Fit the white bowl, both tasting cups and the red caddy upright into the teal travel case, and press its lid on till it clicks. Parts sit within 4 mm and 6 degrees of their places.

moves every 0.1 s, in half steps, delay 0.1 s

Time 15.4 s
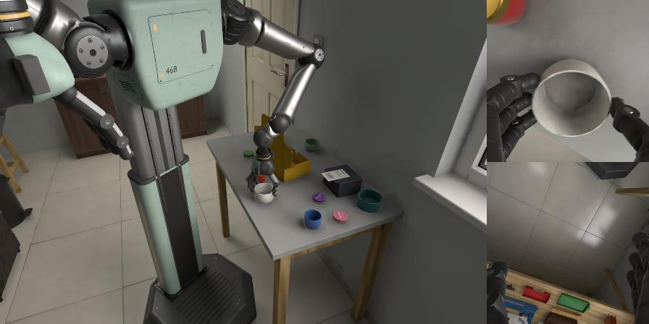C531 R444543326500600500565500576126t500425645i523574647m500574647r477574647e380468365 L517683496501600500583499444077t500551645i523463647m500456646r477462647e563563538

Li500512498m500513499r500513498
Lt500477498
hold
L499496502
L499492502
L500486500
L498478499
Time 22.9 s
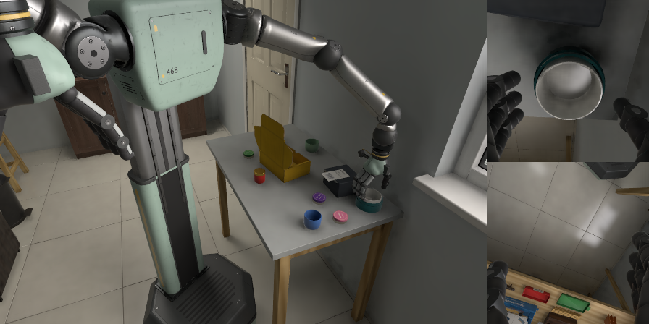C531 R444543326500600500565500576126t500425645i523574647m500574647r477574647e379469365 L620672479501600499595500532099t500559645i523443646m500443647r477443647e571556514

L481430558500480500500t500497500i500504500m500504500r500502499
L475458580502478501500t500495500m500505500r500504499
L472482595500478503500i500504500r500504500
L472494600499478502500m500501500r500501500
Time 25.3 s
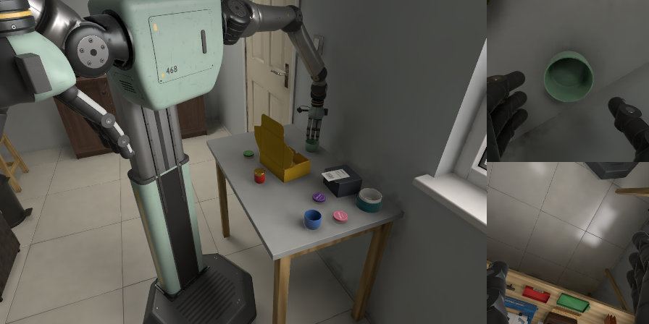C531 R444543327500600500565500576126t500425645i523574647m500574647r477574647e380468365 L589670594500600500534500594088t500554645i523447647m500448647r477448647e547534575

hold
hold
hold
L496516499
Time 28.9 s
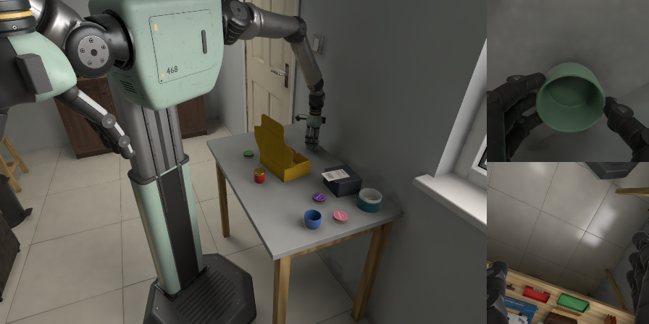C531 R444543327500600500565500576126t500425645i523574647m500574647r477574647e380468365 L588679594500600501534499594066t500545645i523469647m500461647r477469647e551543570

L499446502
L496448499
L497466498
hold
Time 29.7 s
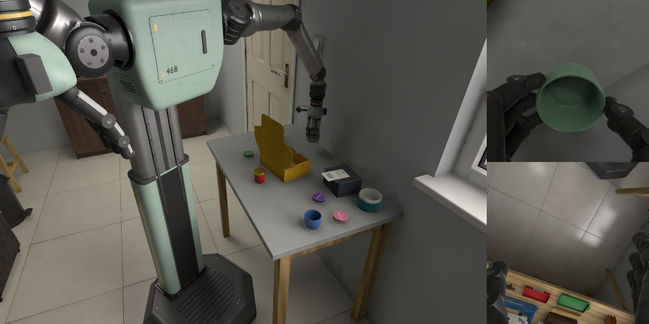C531 R444543327500600500565500576126t500425645i523574647m500574647r477574647e380468365 L588668594500600501534499594066t500545645i523469647m500461647r477469647e547533575

L504448476500508500500
L512450448500508500500
L520466419500508500500
L526482404500508500500
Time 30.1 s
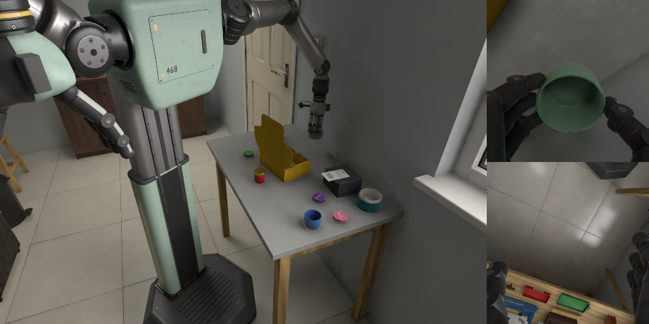C531 R443543327500600500565500576126t500425645i523574647m500574647r477574647e380468365 L590660586500600500538499592066t500545645i523469647m500461647r477469647e544528578

L526494404500508500500
L527498402499508502500
L525498405499508502500
L524498402498508499500
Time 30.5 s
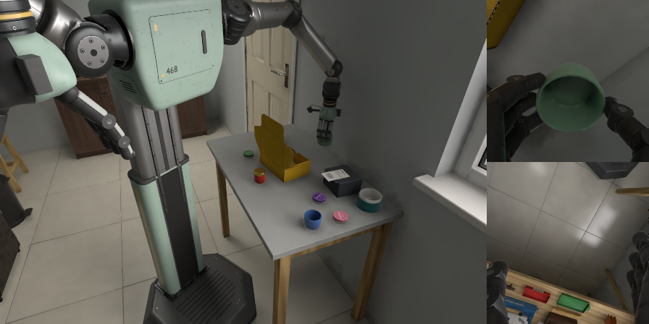C531 R444543327500600500565500576126t500425645i523574647m500574647r477574647e380468365 L596659564500600500544500590066t500545645i523469647m500461647r477469647e547530576

L526498404500508500500
L524498402500510500500
L524498400500510500500
L526496401500508500500e539520452
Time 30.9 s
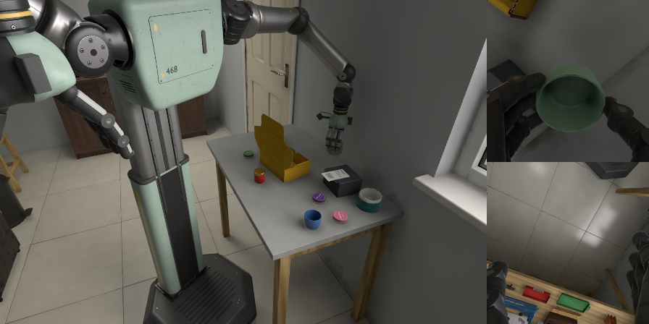C531 R444543327500600500565500576126t500425645i523574647m500574647r477574647e380468365 L602659543500600500550500586066t500545645i523469647m500461647r477469647e553535569

L526496401500508500500
L526494401500508497500
L520498402501508498500
L523498404500508500500
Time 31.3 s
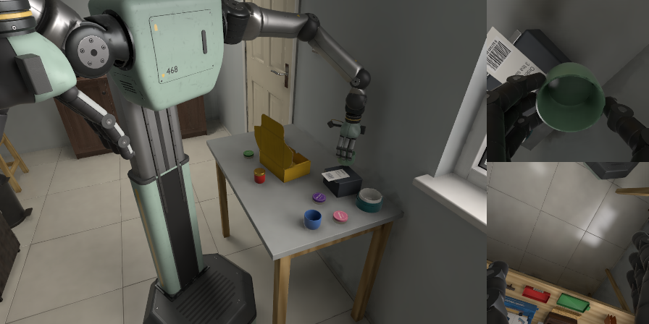C531 R444543327500600500565500576126t500425645i523574647m500574647r477574647e380468365 L608659521500600500556500583066t500545645i523469647m500461647r477469647e561540558

L526498401500508500500
L526498404500508500500
L527498402500510500500
L526498404501510498500
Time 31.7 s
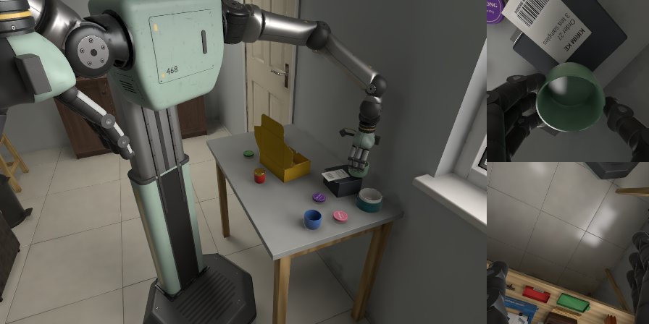C531 R444543327500600500565500576126t500425645i523574647m500574647r477574647e379468365 L614659499500600500561500579066t500545645i523469647m500461647r477469647e568545543

L524502410501508498500
L517514427498508499500
L511526446498508499500
L504530476
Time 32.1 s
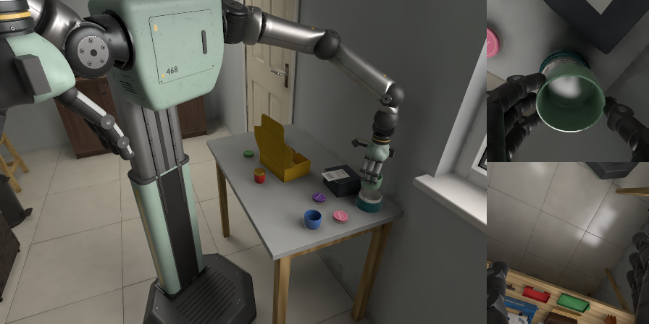C531 R444543326500600500565500576126t500425645i523574647m500574647r477574647e379469365 L619662481500600500566500575066t500545645i523469647m500461647r477469647e572550525

L501528491
L499516502
hold
hold
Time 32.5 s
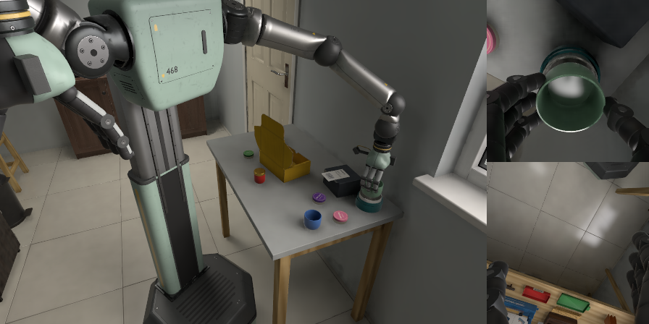C531 R444543327500600500565500576126t500425645i523574647m500574647r477574647e379469365 L620667479500600500567500574066t500545645i523469647m500461647r477469647e572554518

hold
L497504500
L497512500
L497518500
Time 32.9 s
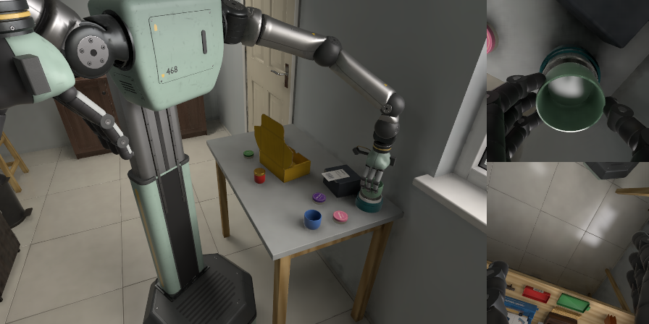C531 R444543327500600500565500576126t500425645i523574647m500574647r477574647e379469365 L620668479500600500567500574066t500545645i523469647m500461647r477469647e572554518

L497522500
L499524502
L497524500
L497520500
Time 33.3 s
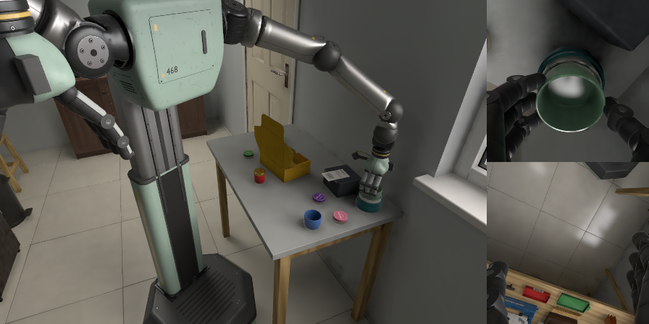C531 R444543327500600500565500576126t500425645i523574647m500574647r477574647e379469365 L620673479500600500567500574066t500545645i523469647m500461647r477469647e571557515

L496514502t500484498i500509498m500508499r500509498
L499508502t500495500i500503500m500503500r500503500
Lt500501500i500499500m500499500r500499500
L498500503500500500500
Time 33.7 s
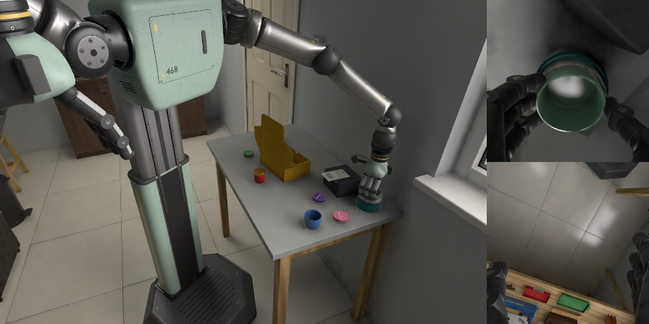C531 R444543327500600500565500576126t500425645i523574647m500574647r477574647e379469365 L620677479500600500567500574067t500546645i523468647m500461647r477469647e570560513

Li500499500m500499500r500499500
Lt500501500i500499500m500499500r500499500
Lt500502500i500496500m500497500r500497500
Lt500507500i500490500m500494500r500490500
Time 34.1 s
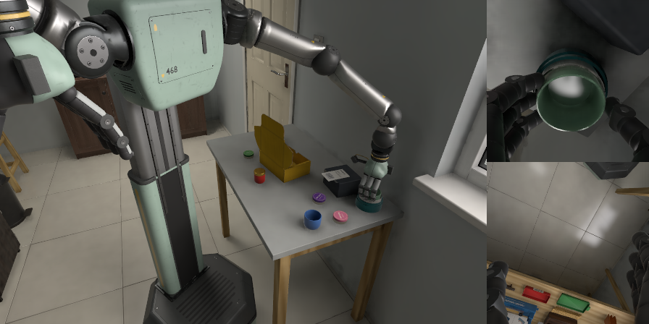C531 R444543327500600500565500576126t500425645i523574647m500574647r477574647e379469365 L620677479500600500567500574071t500548645i523467647m500459647r477467647e570560512

Lt500510500i500481500m500491500r500481500
Lt500510500i500482500m500490500r500477499
Lt500506500i500489500r500487500
Lt500502500r500496500
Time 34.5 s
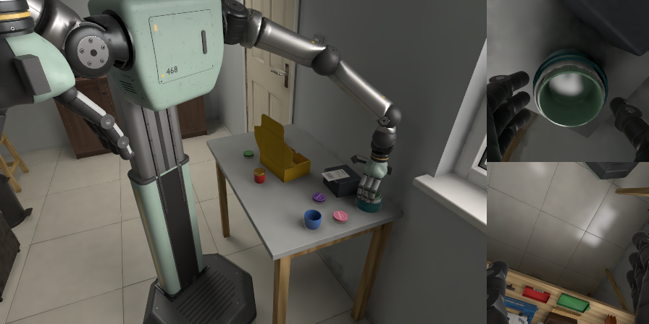C531 R444543327500600500565500576126t500425645i523574647m500574647r477574647e379469365 L620677479500600500567500574089t500557645i523449647m500450647r477448647e570560512

L497492500t500499500r500501500
L497464500t500498500e511474512
L494436498t500494500i500501500m500501500
L471424489t500494500i500504500m500505500r500504500
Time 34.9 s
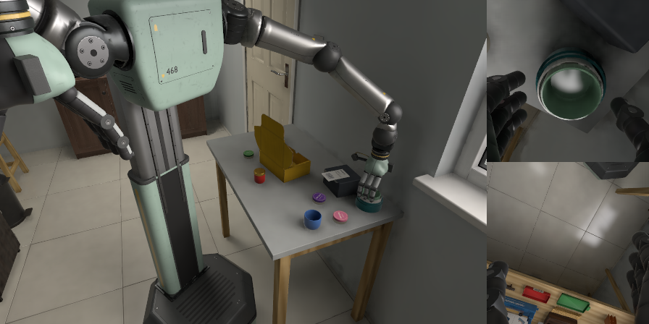C531 R444543326500600500565500576126t500425645i523574647m500574647r477574647e379469365 L619672479500600500567500574090t500556645i523448647m500448647r477447647e571557514

L443432480r500505500
L422456472i500504500
L408480465t500498500
L401494460t500498500m500502500r500502500
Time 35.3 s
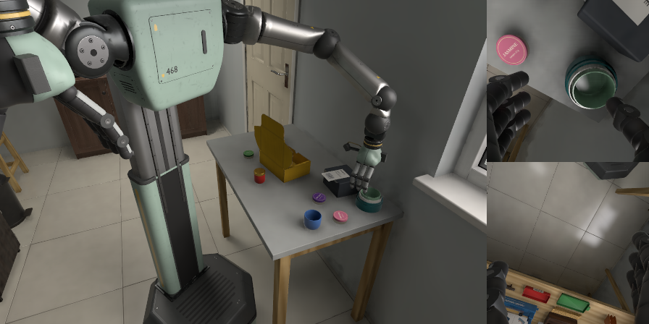C531 R443543327500600500565500576126t500425645i523574647m500574647r477574647e379469365 L606660474501600500567500574081t500551645i523452647m500452647r477451647e572549526

L402498458t500501500m500501500r500501500
L399500459t500501500i500499500e500506490
L400498462t500493500i500504500m500503500r500504500
L398496460t500498500i500500499m500499500r500501500
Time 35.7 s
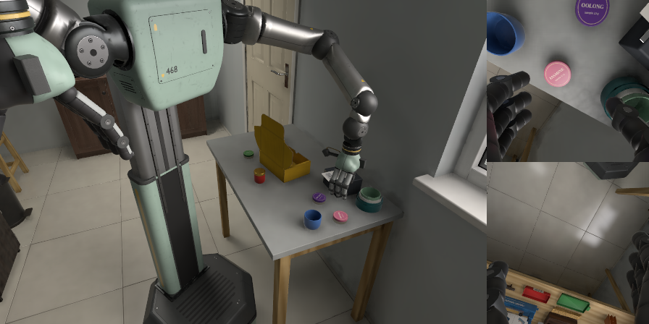C531 R444543326500600500565500576126t500425645i523574647m500574647r477574647e379468365 L584660464501600500567500574080t500551645i523452647m500453647r477452647e571550527

L402502463m500499500r500499500
L406516463i500499500r500498500
L419534470i500499500
L448548480
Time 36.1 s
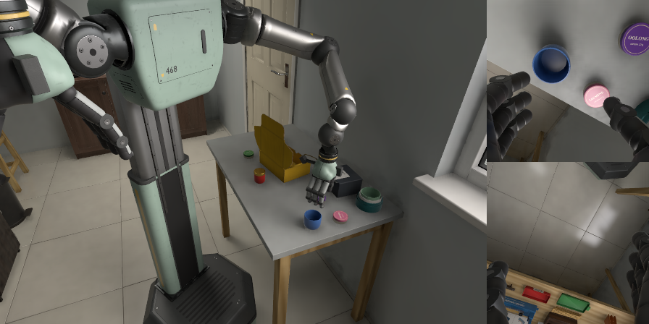C531 R443543326500600500565500576126t500425645i523574647m500574647r477574647e379468365 L564662456501600500567500574078t500548645i523453646m500453647r477453647e571555522

L475552490
L493532500
L498510503
hold
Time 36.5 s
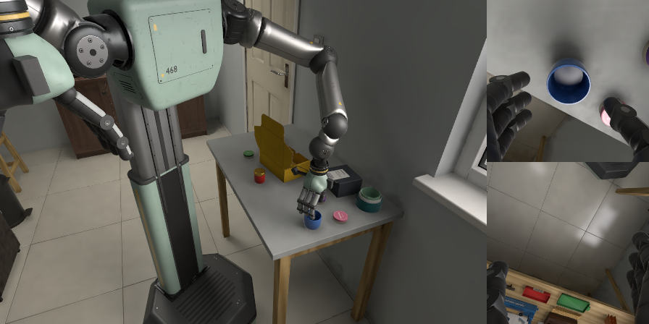C531 R444543326500600500565500576126t500425645i523574647m500574647r477574647e379468365 L559671454500600500567500574078t500548645i523452646m500453647r477453647e569561517

hold
hold
hold
hold
L502500501
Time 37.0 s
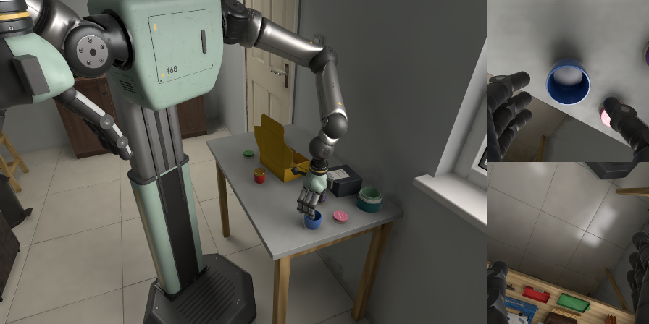C531 R443543326500600500565500576126t500425645i523574647m500574647r477574647e379468365 L559671454500600500567500574078t500548645i523452646m500453647r477453647e569561517

hold
hold
hold
L497518500e499506487
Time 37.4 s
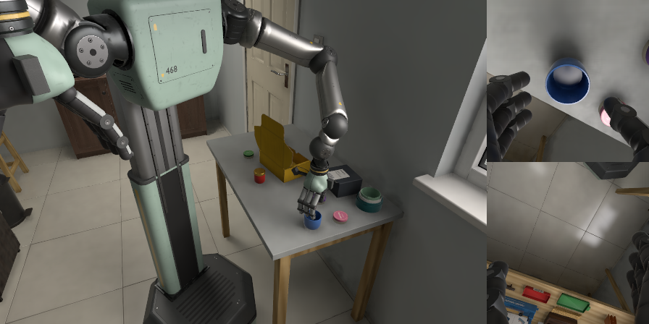C531 R443543326500600500565500576126t500425645i523574647m500574647r477574647e379468365 L559671454500600500567500574078t500548645i523452646m500453647r477453647e569561517

L496536499t500499500i500502500m500501500r500502500e497514481
L496540499t500495500i500505500m500505500r500505500
L497536500i500505500
L499528502i500505500m500505500r500505500
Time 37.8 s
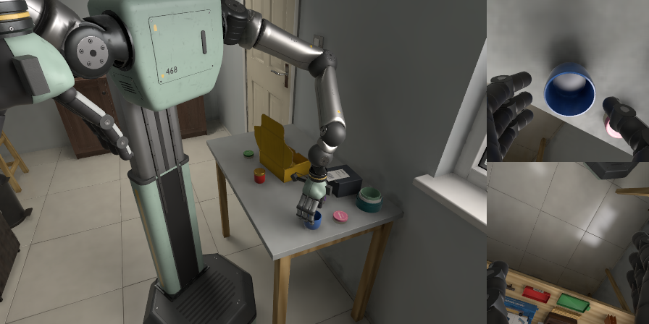C531 R444543326500600500565500576126t500425645i523574647m500574647r477574647e379469365 L558678454500600500567500574074t500546645i523455646m500455647r477455647e568564515

L499520502i500505500m500505500r500505500
L499510502t500497500i500505500m500505500r500505500
L499502502t500496500i500505500m500505500r500505500
Lt500496500i500505500m500505500r500505500
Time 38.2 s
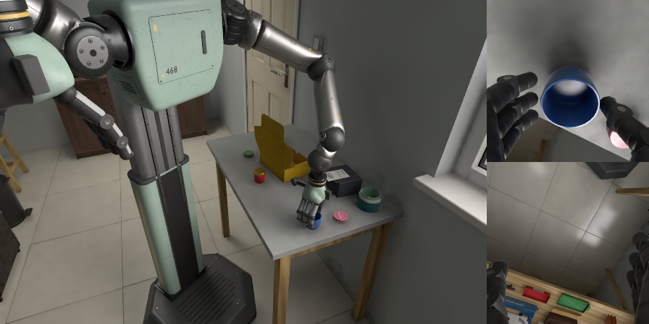C531 R443543326500600500565500576126t500425645i523574647m500574647r477574647e379469365 L558682454500600500567500574065t500543645i523461646m500461647r477461647e567566513

Lt500495500i500505500m500505500r500505500
Li500505500m500505500r500505500
Lt500501500i500505500m500501500r500505500
Li500505500r500505500
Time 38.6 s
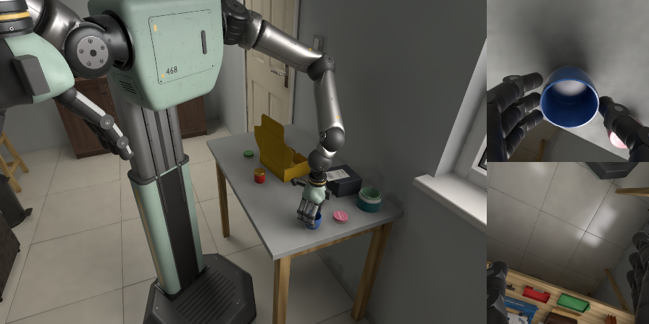C531 R444543326500600500565500576126t500425645i523574647m500574647r477574647e379469365 L558682454500600500567500574058t500540645i523466646m500464647r477466647e567566514

Li500505500r500505500
Li500505500r500505500
Li500505500r500505500
Li500505500r500505500
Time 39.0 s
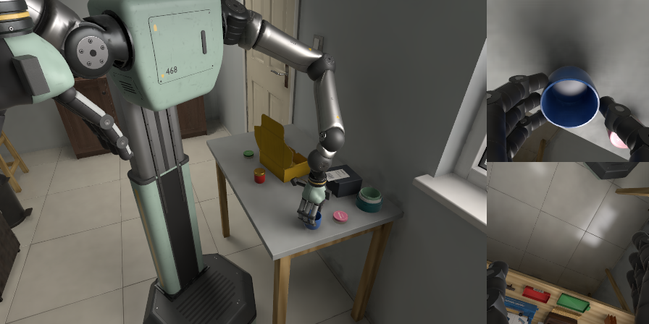C531 R443543326500600500565500576126t500425645i523574647m500574647r477574647e379469365 L558682454500600500567500574060t500542645i523471647m500464647r477472647e567566514

Li500500501r500505500
Lt500496499i500501499m500502499r500501499
Lt500487498i500505499m500506499r500504499
Lt500480496i500509497m500510498r500508497
Lt500479496i500510497m500510498r500510497
Lt500479496i500512497m500512498r500512497
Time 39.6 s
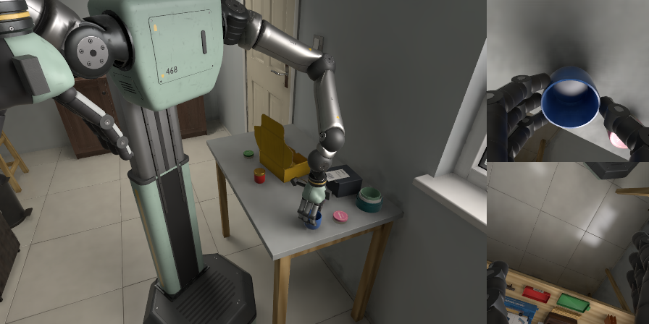C531 R444543326500600500565500576126t500425645i523574647m500574647r477574647e379469365 L558682454500600500567500574056t500540645i523473646m500466646r477474647e567566514

L499496502t500480496
L499492502
L499486502
L499478502
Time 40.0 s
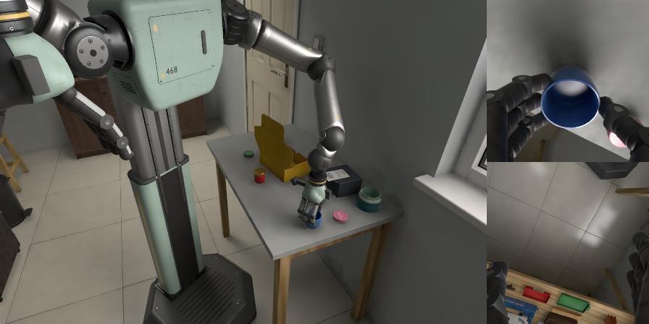C531 R444543326500600500565500576126t500425645i523574647m500574647r477574647e379469365 L558681454500600500567500574055t500539645i523474646m500466646r477475646e567566514

L499466502
L500454503
L500448503
L499450502
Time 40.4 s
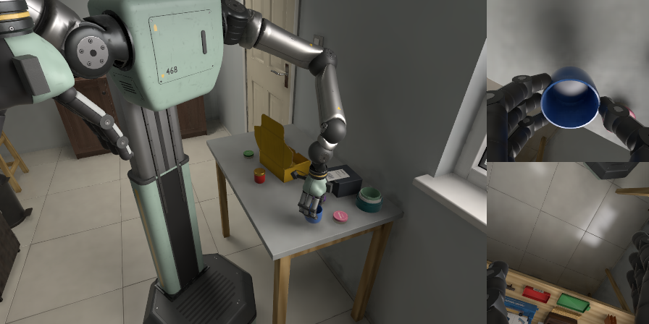C531 R444543326500600500565500576126t500425645i523574647m500574647r477574647e379469365 L558674454500600500567500574055t500539645i523474646m500466646r477475646e568563516

L499468502
hold
hold
hold
L511472505
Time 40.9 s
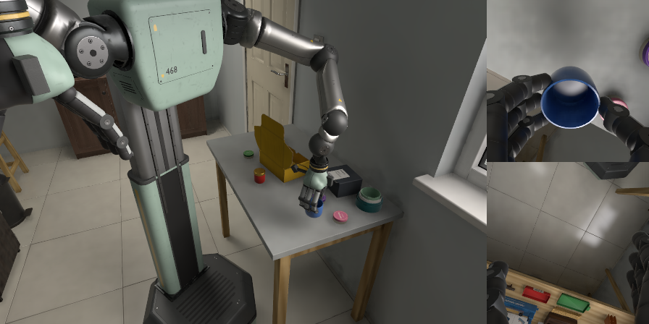C531 R443543326500600500565500576126t500425645i523574647m500574647r477574647e379469365 L558668454500600500567500574055t500539645i523474646m500466646r477475646e570560518

L525448510
L551452521
L575472533e507468525
L592486540e506470523
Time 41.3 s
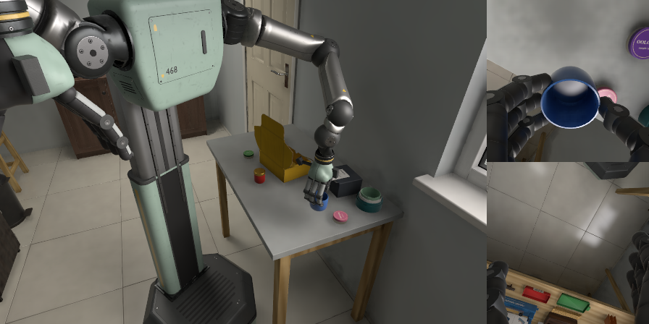C531 R443543326500600500565500576126t500425645i523574647m500574647r477574647e379469365 L564661456500600500567500574055t500539645i523474646m500466646r477475646e571555521

L596494541
L596498541
L596498541500500500500
L593498541
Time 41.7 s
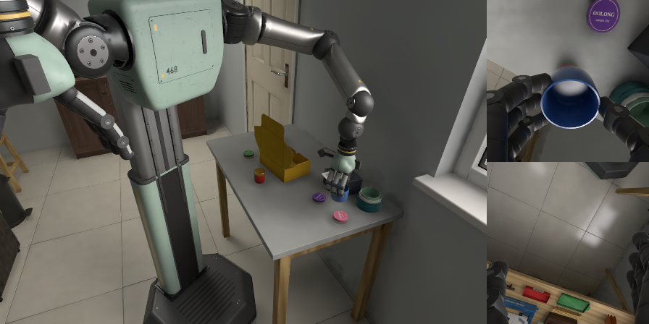C531 R444543327500600500565500576126t500425645i523574647m500574647r477574647e379469365 L585659464500600500567500574055t500539645i523474646m500466646r477475646e572550527

L595498542500500500500
L595498542
L590498539
L579506533
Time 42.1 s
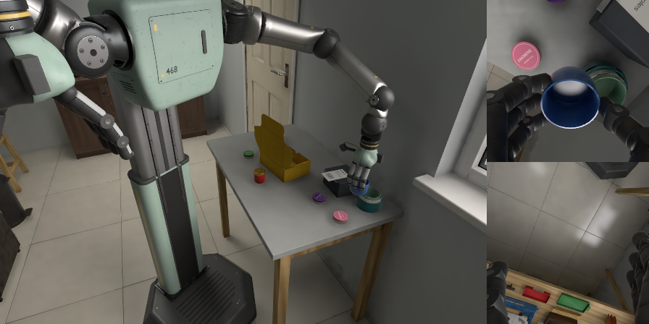C531 R444543327500600500565500576126t500425645i523574647m500574647r477574647e379469365 L606659473499600500567501574055t500539645i523474646m500466646r477475646e572549526

L560514525
L531522515
L508526506
L497516500
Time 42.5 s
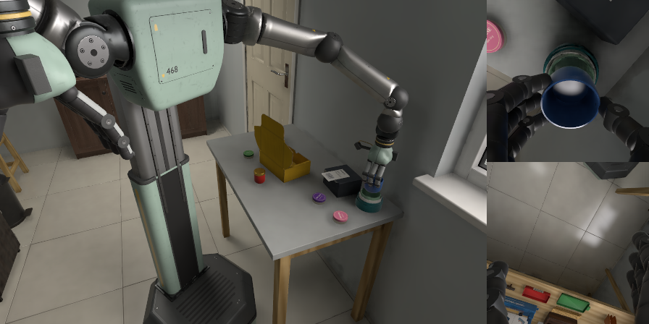C531 R444543327500600500565500576126t500425645i523574647m500574647r477574647e379469365 L620663478499600500567501574055t500539645i523474646m500466646r477475646e572551519

hold
Li500510498
hold
hold
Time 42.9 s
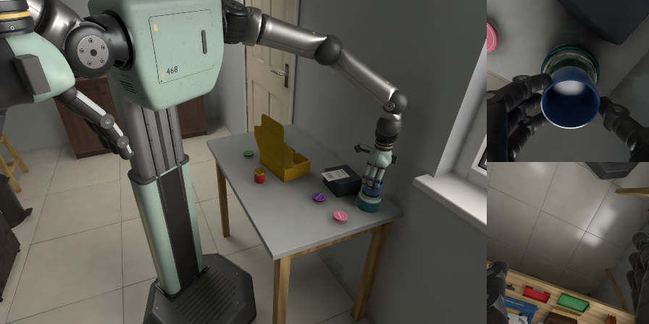C531 R444543327500600500565500576126t500425645i523574647m500574647r477574647e379469365 L620665478499600500567500574055t500539645i523474646m500466646r477475646e572553518

hold
hold
L496498502
hold
hold
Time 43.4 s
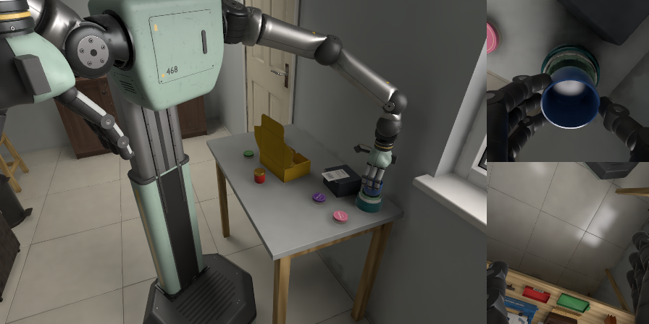C531 R444543327500600500565500576126t500425645i523574647m500574647r477574647e379469365 L620665479499600500567500574055t500539645i523474646m500466646r477475646e572553518

hold
L496504502499500502500
L496510502
L496516502
L498520503
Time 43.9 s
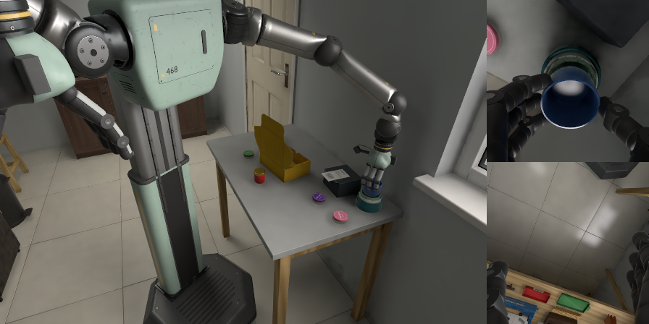C531 R444543327500600500565500576126t500425645i523574647m500574647r477574647e379469365 L620667479499600500567501574055t500539645i523474646m500466646r477475646e572554517

L498524503
L497524500
L497518500
L499514502t500485498i500508498m500509499r500508498
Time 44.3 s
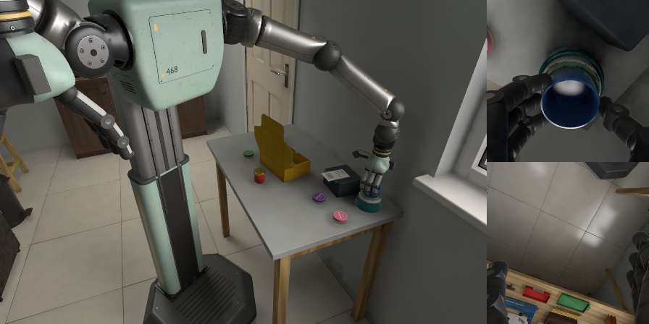C531 R444543327500600500565500576126t500425645i523574647m500574647r477574647e379469365 L620672479498600500567501574055t500539645i523474646m500466646r477475646e571557514

L497508500t500495500i500503500m500503500r500503500
L497504500t500501500i500499500m500499500r500499500
hold
Li500499500m500499500r500499500
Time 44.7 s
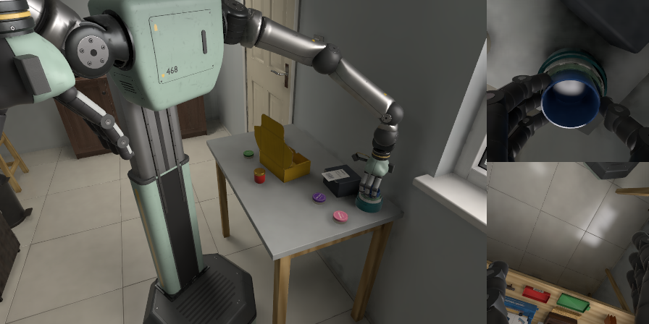C531 R444543327500600500565500576126t500425645i523574647m500574647r477574647e379469365 L620675479499600500567501574057t500541645i523473647m500466647r477474647e570559513

Lt500501500i500499500m500499500r500499500
Lt500502500i500497500m500497500r500497500
Lt500507500i500490500m500494500r500490500
Lt500510500i500482500m500491500r500481500
